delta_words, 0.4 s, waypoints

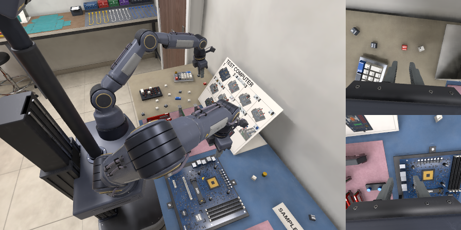R 156 639 385, 0 100 0, 31 0 -95, 47. L 166 680 967, 14 99 5, 32 0 -95, 28. Base. Camera 770, -2 74 67, 100 2 0

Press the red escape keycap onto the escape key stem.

R right 0 L right 39 down 59 away 11 tipaway 1 tipright 2 B500500500
